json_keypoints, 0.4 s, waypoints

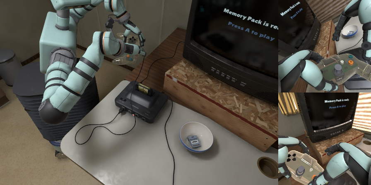R 433 -299 334, 12 73 -68, 95 -27 -12, 81, tips 13 -10 103, 18 89 104, 3 89 105. L 449 -218 311, -14 -10 -98, -95 29 10, 64, tips 13 -2 105, 18 -79 105, 3 -79 105. Camera 318 -981 806, 14 67 -73, 98 -21 0
{"right": {"points": [418.9, -385.7, 415.5, 385.3, -284.9, 340.5, 481.3, -312.3, 328.1], "thumb": [12.7, -10.4, 103.2], "index": [17.6, 89.3, 104.1], "middle": [3.3, 89.2, 105.4]}, "left": {"points": [465.3, -205.2, 429.4, 408.7, -205.4, 315.6, 488.5, -229.8, 306.9], "thumb": [12.6, -2.2, 104.5], "index": [17.7, -78.5, 105.4], "middle": [3.0, -79.0, 105.4]}}

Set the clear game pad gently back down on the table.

{"right": {"points": [419.3, -383.7, 416.5, 383.4, -284.0, 340.9, 480.0, -309.1, 328.8], "thumb": [12.7, -10.6, 103.7], "index": [17.6, 89.5, 103.8], "middle": [3.4, 88.6, 105.2]}, "left": {"points": [467.9, -202.2, 428.5, 414.5, -207.4, 315.8, 480.3, -226.1, 306.5], "thumb": [14.7, -38.3, 98.5], "index": [16.6, -53.9, 104.3], "middle": [3.4, -66.1, 104.4]}}
